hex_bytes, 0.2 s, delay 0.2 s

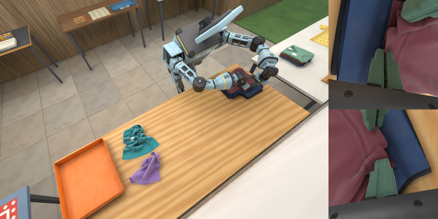R 617 1014 880, 53 83 19, 33 0 -95, 0. L 686 1012 905, -16 95 25, -58 -30 76, 2. Base. Camera 1874, -7 82 56, 100 8 0

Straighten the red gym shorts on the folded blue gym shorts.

7E87FF837800800800FFF800800800800800800FFF800800800
